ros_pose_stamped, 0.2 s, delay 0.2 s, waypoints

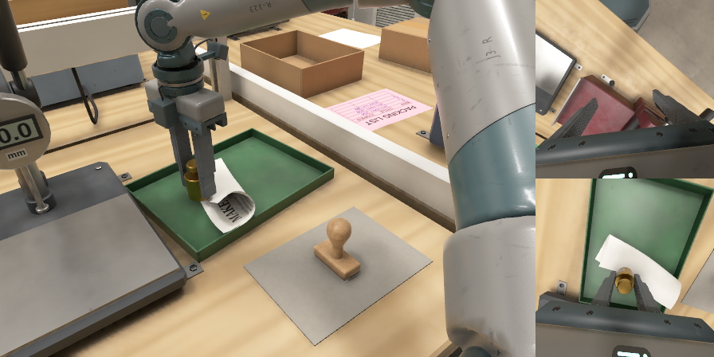R 430 -628 31, -1 0 -100, -84 55 0, 40. L 678 -80 245, 0 0 -100, 0 100 0, 128. Camera 213 -121 409, 16 -81 -57, -98 -17 -3
right_pose: {position: {x: 0.4301, y: -0.6283, z: 0.0310}, orientation: {x: 0.475, y: -0.880, z: -0.001, w: 0.003}}
right_gripper: {position: 0.0404}
left_pose: {position: {x: 0.6782, y: -0.0797, z: 0.2451}, orientation: {x: 0.001, y: -1.000, z: -0.001, w: 0.002}}
left_gripper: {position: 0.1280}

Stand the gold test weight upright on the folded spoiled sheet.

right_pose: {position: {x: 0.4305, y: -0.6300, z: 0.0292}, orientation: {x: 0.475, y: -0.880, z: -0.003, w: 0.001}}
right_gripper: {position: 0.0485}
left_pose: {position: {x: 0.6778, y: -0.0793, z: 0.2451}, orientation: {x: 0.001, y: -1.000, z: 0.000, w: 0.001}}
